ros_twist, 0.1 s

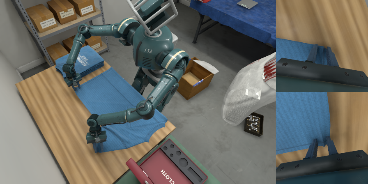R 494 -322 815, 1 1 -100, 100 -1 1, 28. L 629 198 817, 28 42 -86, 84 -55 1, 27. Base. Camera 683 623 1871, -39 -46 -80, -76 65 0

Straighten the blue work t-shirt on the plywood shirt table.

right_twist: {linear: {x: -0.007, y: 0.001, z: 0.000}, angular: {x: -0.05, y: 0.00, z: 0.00}}
right_gripper: {position: 0.026}
left_twist: {linear: {x: -0.006, y: 0.005, z: 0.000}, angular: {x: -0.04, y: 0.00, z: 0.03}}
left_gripper: {position: 0.026}
cmd_vel: {linear: {x: 0.000, y: 0.000}, angular: {z: 0.00}}
